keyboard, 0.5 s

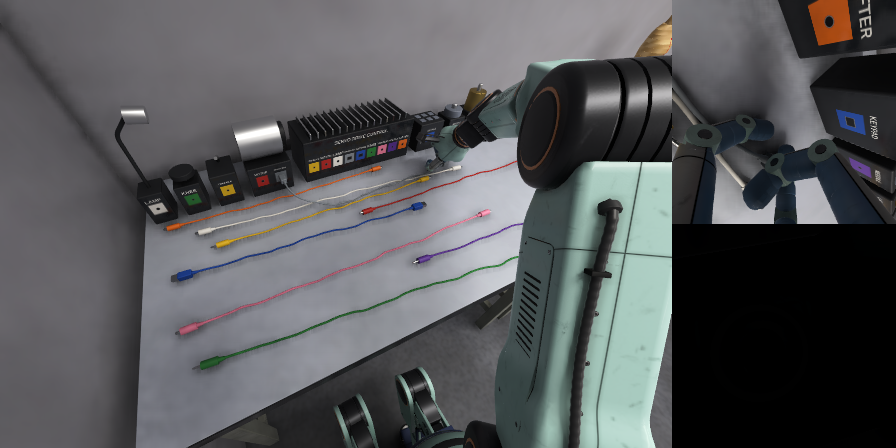R 288 444 661, -11 79 61, 57 -45 69, 24, tips 0 -19 140, -18 -10 95, -16 12 145. Base. Camera 466, 0 75 67, 100 0 0

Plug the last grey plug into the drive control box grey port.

> s1
